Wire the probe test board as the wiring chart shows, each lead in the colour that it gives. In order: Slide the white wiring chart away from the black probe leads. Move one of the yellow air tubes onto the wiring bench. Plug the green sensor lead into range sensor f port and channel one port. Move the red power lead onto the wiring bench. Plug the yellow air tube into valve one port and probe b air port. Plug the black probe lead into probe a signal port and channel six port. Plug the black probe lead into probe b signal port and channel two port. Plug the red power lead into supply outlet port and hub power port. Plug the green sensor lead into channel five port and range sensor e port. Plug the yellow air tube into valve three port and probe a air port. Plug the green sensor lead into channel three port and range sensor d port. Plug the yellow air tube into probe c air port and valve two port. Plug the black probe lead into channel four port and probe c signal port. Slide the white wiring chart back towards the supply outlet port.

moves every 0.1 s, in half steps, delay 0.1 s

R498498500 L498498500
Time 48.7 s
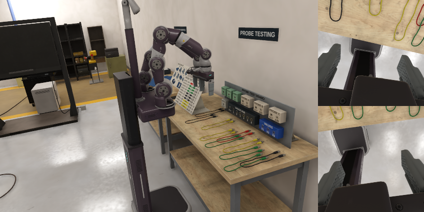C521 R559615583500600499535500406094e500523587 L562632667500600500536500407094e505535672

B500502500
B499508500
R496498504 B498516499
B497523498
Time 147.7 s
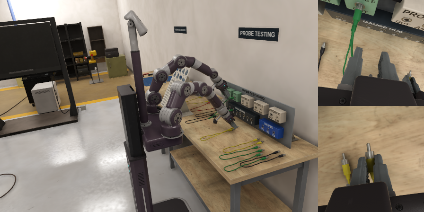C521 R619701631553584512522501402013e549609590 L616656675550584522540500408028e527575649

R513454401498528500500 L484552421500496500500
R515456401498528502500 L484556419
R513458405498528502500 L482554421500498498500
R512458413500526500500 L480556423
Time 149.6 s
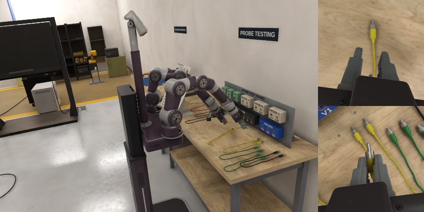C521 R624686597554584493488500401013e547593573 L602695643549584524544500410028e525597633

hold
L512514503500494500500
L526528509500488500500
L535538512500484500500
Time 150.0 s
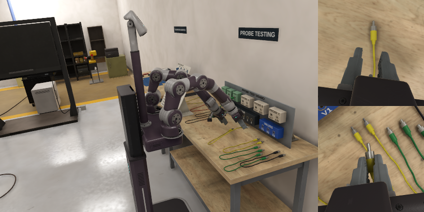C521 R624686597554584493488500401013e547593573 L604698643548584525547500412028e527598633

L539542514502482500500
L539544514502484500500
L535542514500486498500
L527536513500490498500
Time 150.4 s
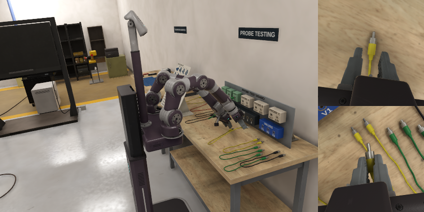C521 R624686597554584493488500401013e547593573 L612708647544584532557501418028e536609632

L516528509
L506518506
L500510502
L498508500
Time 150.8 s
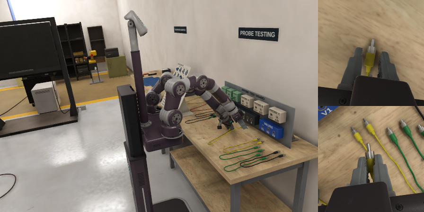C521 R624686597554584493488500401013e547593573 L616713648543584533560501420028e540616632

L498508498
hold
L498502500
hold
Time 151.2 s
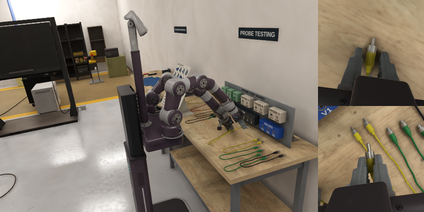C521 R624686597554584493488500401013e547593573 L616715648543584533560501420028e541618632

hold
L498500500500500500471
hold
hold
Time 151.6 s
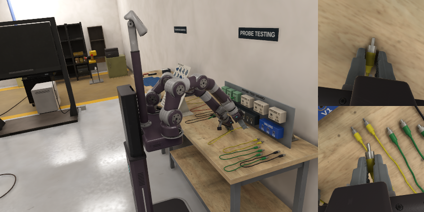C521 R624686597554584493488500401013e547593573 L616715648544584533560500420014e541618632

hold
L498496502
L498476502
R500494500 L500450500
R504476504500494500500 L502426500500504500500
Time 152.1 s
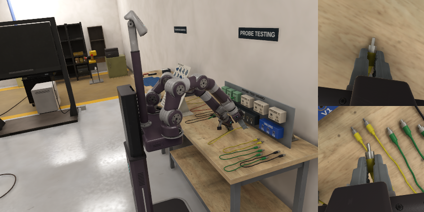C521 R624686597554584493488500401013e547593573 L616713649544584533560500420013e540617632

R512454505500486500500 L506412502500508500500
R522432509500480500500 L514404503500512500500
R529418513500474500500 L520398505500516500500
R533410516500474500500 L522394505500518502500
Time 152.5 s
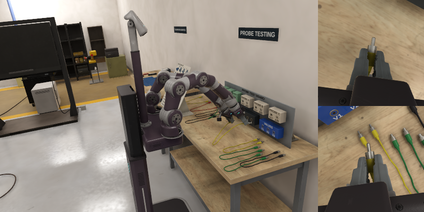C521 R627677598554584498497500400013e547587572 L618695649546584530555500416013e537603634

R535408516500476498500 L522394505500518502500
R537406516500476498500 L522394505500518500500
R537408516500478500500 L522394507500516500500
R535412516500482500500 L520392509500514500500
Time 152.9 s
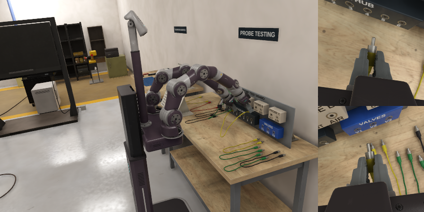C521 R635657602554584509516500401013e548578569 L623673650549584524543500410013e535588636

R533420516500484500500 L519394511500512500500
R525438511500486498500 L517398513500510500500
R516456507500490498500 L517404511500510500500
R506476504 L510426508500508500500
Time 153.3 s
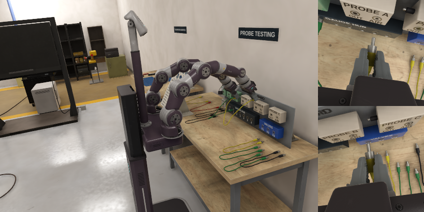C521 R643640605552584515528500404013e551576568 L628650652551584519534500406013e532579639

L506448506
L502472504500502500500
hold
hold
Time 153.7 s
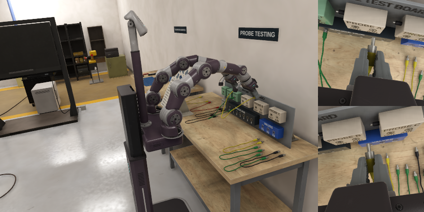C521 R644637605552584516530500405013e552576568 L630638654552584517530500405013e531577640

hold
hold
R498498500 B501496500
B504484501
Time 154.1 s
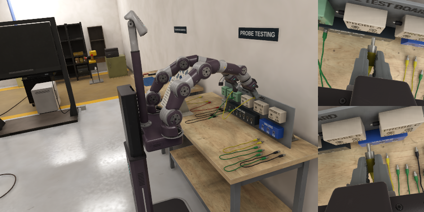C521 R644637605552584516530500405013e552576568 L630638654552584517530500405013e531577640

B509469503
B512458503
B512456503
B510462503
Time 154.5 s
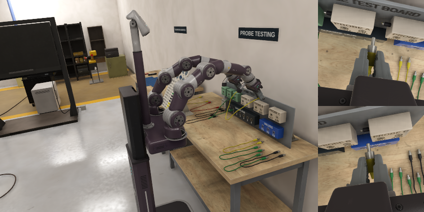C521 R650637596552584516530499405013e559576558 L636638645552584517530500405013e538577630

B507475502
B503491501
hold
hold
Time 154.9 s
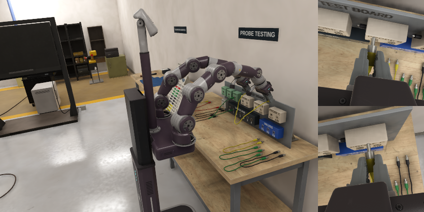C521 R657638586552584517531500405013e565576549 L642638634551584518531501405013e543577620

hold
hold
hold
hold
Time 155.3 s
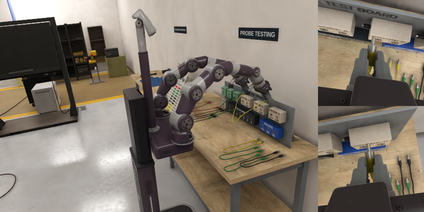C521 R657638587552584516531499405013e565576549 L642638635551584517531500405013e543577620

hold
hold
L498498500
hold
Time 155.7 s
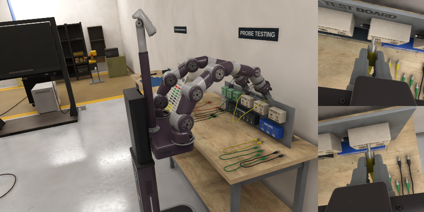C521 R656637587552584517531499405013e565576549 L642638635552584517531500405013e543577620

R496502504 L496502506
R489514520 L491514522
R483528541 L486528543
R478540557500502500500 L482540561500502500500
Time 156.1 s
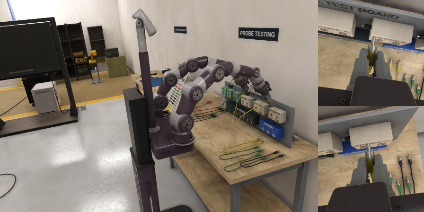C521 R656639589552584517531500405013e565576550 L641639637552584517531500405013e543577621

R474550567 L484542563
R472560569 L486534551
R476568561 L489520530500500498500
R482578543502500500500 L492506512
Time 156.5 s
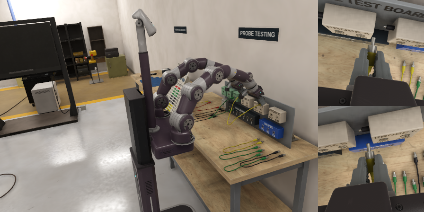C521 R651650603552584516530499405013e565582558 L638648650552584516530500405013e543579627

R487584526
R492586512
R496576502
R498558498
